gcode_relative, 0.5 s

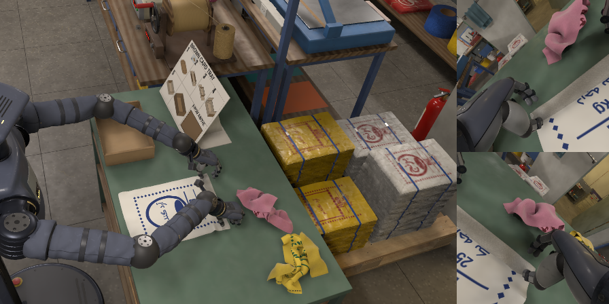R 741 -149 857, 4 0 -100, 99 10 4, 33, tips 15 23 124, 24 70 126, 6 71 125, -10 41 62, -21 39 58. L 742 84 859, 4 0 -100, -99 10 -4, 32, tips 15 -23 124, 24 -70 125, 6 -70 125, -10 -41 63, -21 -39 58. Base. Camera 226 -1037 2270, 33 62 -72, 93 -36 11

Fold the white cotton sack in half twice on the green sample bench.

T1 G91 G1 X25.0 Y-2.0 Z3.7 A0.0 B-5.2 C0.1 S35.0
T1 M100 (thumb) -0.5 4.5 0.9
T1 M100 (index) 0.2 -1.3 0.1
T1 M100 (middle) 0.0 -1.0 -0.1
T1 M100 (ring) 0.1 0.0 3.0
T2 G91 G1 X24.8 Y0.8 Z2.5 A0.1 B-5.2 C-0.4 S35.1
T2 M100 (thumb) 0.3 -0.8 0.9
T2 M100 (index) -0.6 1.2 0.5
T2 M100 (ring) 0.1 0.2 3.5
